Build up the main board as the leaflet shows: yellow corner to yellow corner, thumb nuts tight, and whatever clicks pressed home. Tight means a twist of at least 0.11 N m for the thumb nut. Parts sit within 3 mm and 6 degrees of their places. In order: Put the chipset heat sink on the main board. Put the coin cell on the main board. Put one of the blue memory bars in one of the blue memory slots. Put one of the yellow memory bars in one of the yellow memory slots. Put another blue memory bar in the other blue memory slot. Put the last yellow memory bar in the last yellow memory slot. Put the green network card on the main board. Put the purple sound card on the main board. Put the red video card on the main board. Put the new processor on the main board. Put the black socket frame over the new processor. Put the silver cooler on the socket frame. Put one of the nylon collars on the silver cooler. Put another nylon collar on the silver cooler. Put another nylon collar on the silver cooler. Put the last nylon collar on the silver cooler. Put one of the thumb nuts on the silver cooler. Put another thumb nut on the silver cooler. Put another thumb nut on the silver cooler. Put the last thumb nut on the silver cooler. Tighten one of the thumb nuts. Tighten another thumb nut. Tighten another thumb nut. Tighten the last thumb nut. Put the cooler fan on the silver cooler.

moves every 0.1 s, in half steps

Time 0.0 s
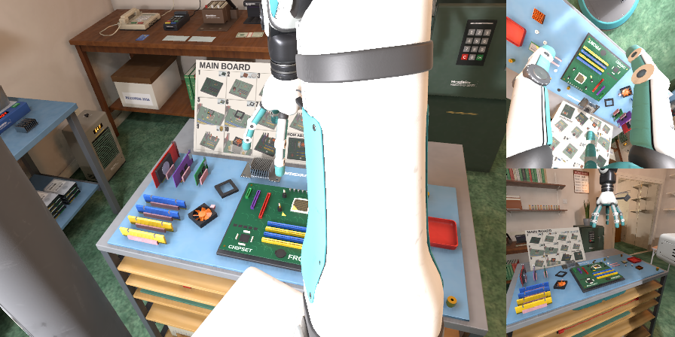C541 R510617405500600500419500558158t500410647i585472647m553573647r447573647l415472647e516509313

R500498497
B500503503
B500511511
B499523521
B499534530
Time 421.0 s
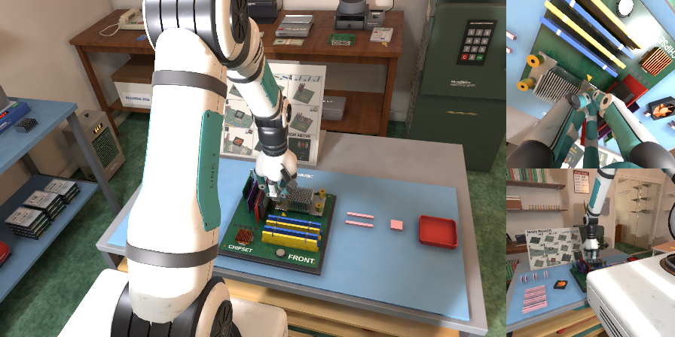C541 R501675426501600500424500565002t500493648i508498649m506508648r495510649l494500650e483537360

R499506496500602500500t500522485i470509478m483476478r516474478l533508478
R499506496500604500500i471509478
R499506496501604502500t500526483i467510474m481473474r518471474l536509474
R501506494501604502500t500526482i466510472m480472473r519470472l538509472
R501506494498604501500t500527481i465510471m480471472r519470471l539510471
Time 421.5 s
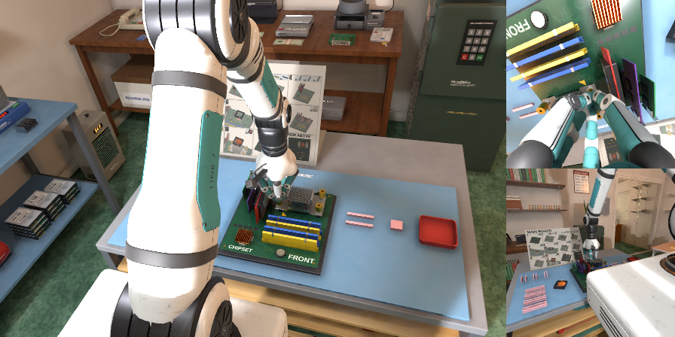C541 R501675425500600500511500599002t500493648i508499649m506508648r496510648l494500650e483537360

R499506496498604501500t500527480i464511470m479470470r520469470l540510469
R501508494500604500500t500528480i463511469m478470469r520468469l541510468
R501508494500604500500
R501508494500602500500
R501508494500602500500
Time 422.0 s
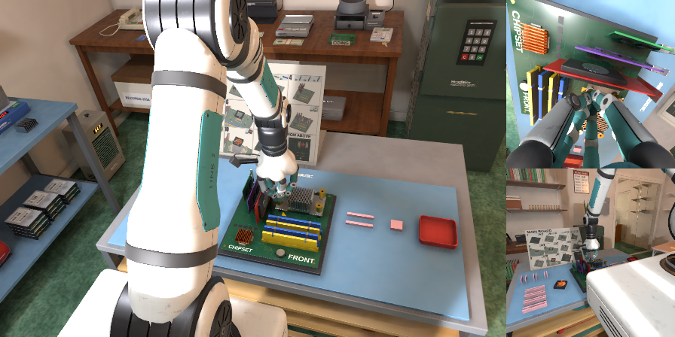C541 R501675426500600500588500547002t500493648i508498649m506508648r496510648l494500650e483537360

R501508494500604500500
R501508494500604500500
R501508494498604501500
R503508493498604501500
R503506493500604500500
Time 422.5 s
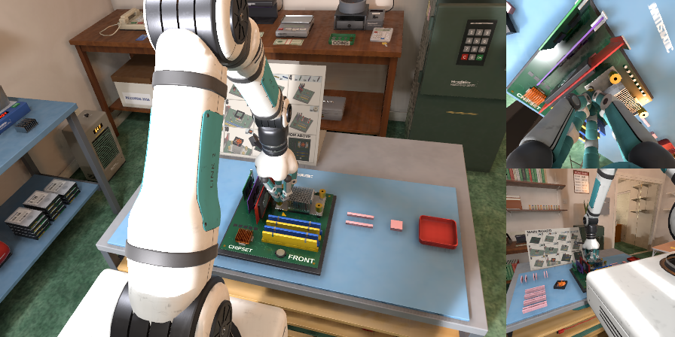C541 R501675426500600500589500454002t500493648i508498649m506508648r496509648l494500650e483537360

R501506494500604500500
R501506494500604500500
R501506494500604500500
R501506494500602500500
R501506494498592501500
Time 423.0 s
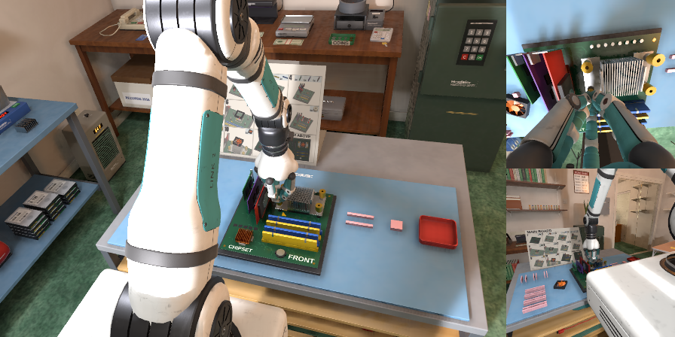C541 R501675426500600500513500401002t500493648i508498649m506508648r496510648l494500650e483537360

R500506493498556501500
R500506493500520500500
hold
hold
R501496494
R502488496498494501500
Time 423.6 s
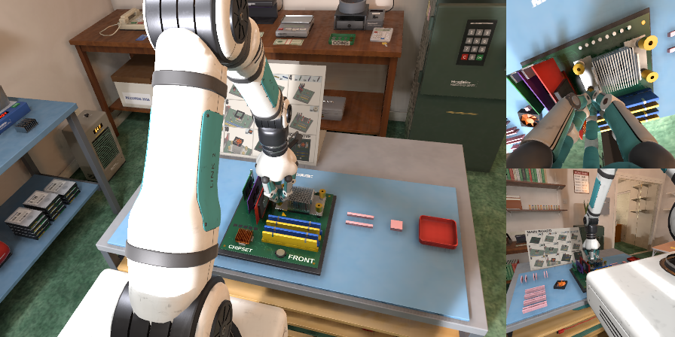C541 R501675426500600500497500400002t500493648i508498649m506508648r496509648l494500650e483537360

R502486496498458501500t500528479
R502488496500418500500t500524483i468510475m481474475r518472475l535509475
R500496497500400500500t500520486i473508479m484478479r515476479l530507479
R502500499500398500500t500507493i487503489m492489490r506487489l513502490
R502500499500398500500t500494499i503498497m501501497r498499497l496497496
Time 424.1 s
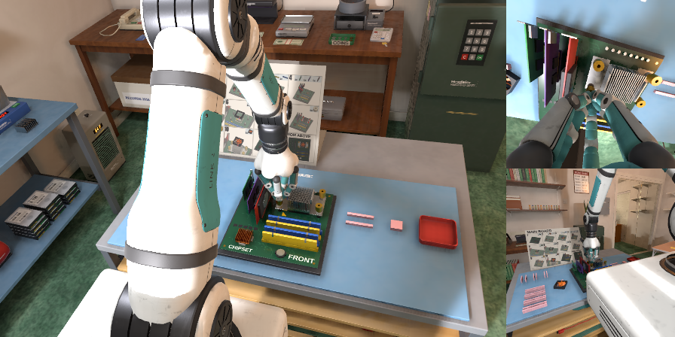C541 R501674425500600500562500422003t500492648i508498649m506508648r495510648l493500650e483536359

R500498497500398500500t500491500i506497498m503504499r496503498l493496496
R500498497500398500500t500504499i498501501m498497499r502496499l500499500
R500498497500398500500i493502501m497496500r502496500l507502501
R500498497501398502500t500507499i493502499m497496500l507502501
R500498497501398502500t500507499i492503500m496494502r504494501l508502499
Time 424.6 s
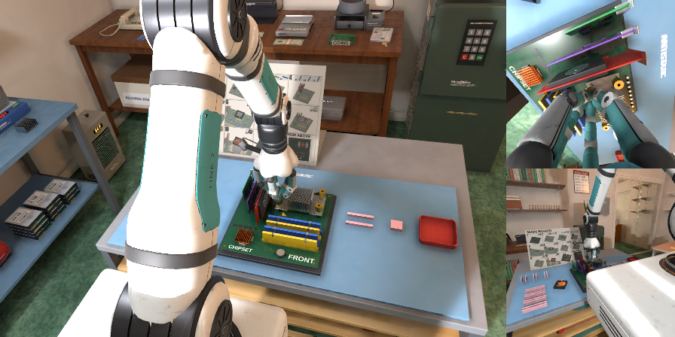C541 R501673425500600500600500507006t500490648i510497650m506509648r493510648l490498651e483536359

R500498497500398500500t500505498i491503498m495493500r506492500l509502497
R500500497500398500500t500514492i479507490m490486489r510486489l521506489
R502500499500398500500t500520487i469510481m484478479r516478480l530509482
R503500498500398500500t500529479i457514467m478469465r522469465l543514467
R503500498500398500500i459513467m479469467r522469467l542513467
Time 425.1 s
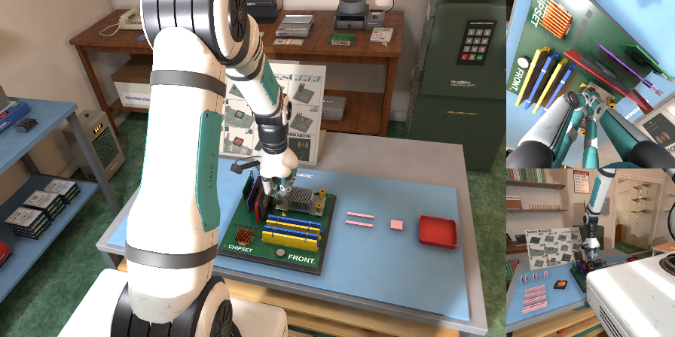C541 R501674425500600500551500586002t500492648i506499650m504508649r494508649l493499651e483536359

R500500497500398500500t500528480r522469468
R500498497500398500500m480469469r522470469
R500498497500398500500
R502498499500398500500
R502498499500398500500
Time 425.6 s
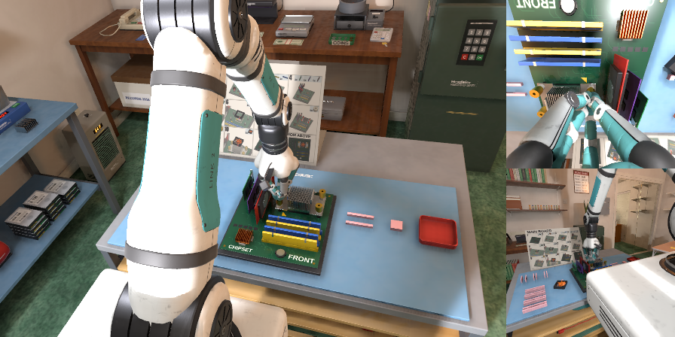C541 R501674425500600500458500591002t500492648i505500650m503509648r494508649l493499650e483536359

R500498497500398500500
R500498497500398500500
R500498497500398500500
R500498497500398500500
R500498497500396500500
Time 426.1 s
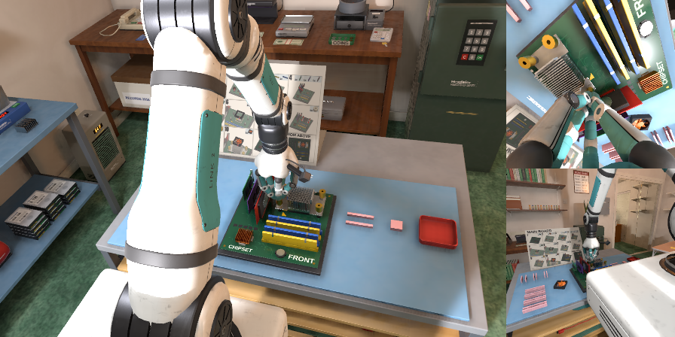C541 R501674425500600500401500516002t500492648i505500650m503509648r494508649l493499650e483536359

R500498497500396500500
R502498499500398500500
R502498499500398500500
R502500496501398502500
R502502496501408502500
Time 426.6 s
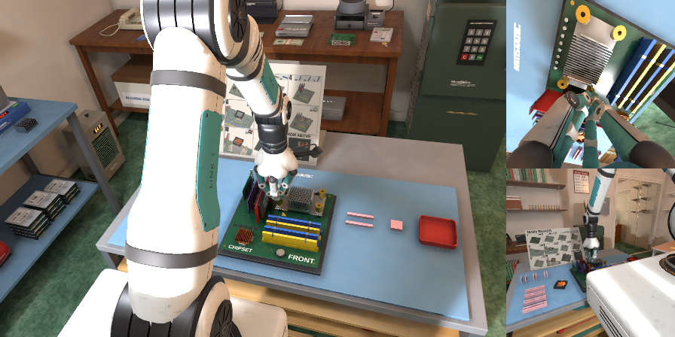C541 R501674425500600500431500427002t500492648i505500650m503509648r494508649l493499650e483536359

R502508496500446500500
R500516497500492500500
R500512497502544499500
R501512494500584500500
R501512494500602500500
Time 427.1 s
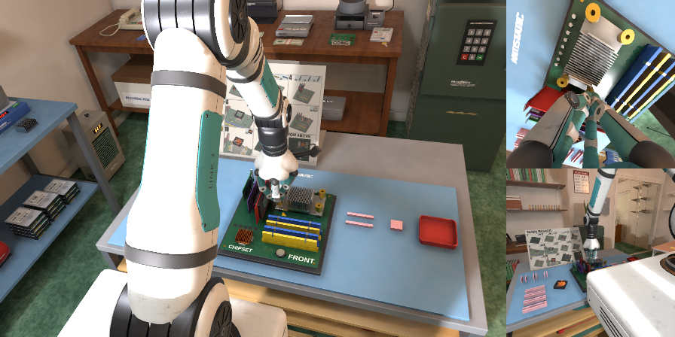C541 R501675425500600501426500433002t500493647i506500650m504509649r494509649l494500650e483536360

R502512496498606501500
R502512496498604501500
R502514496498604501500l540511468
R502514496497606500500m480468468
R502514496497606500500
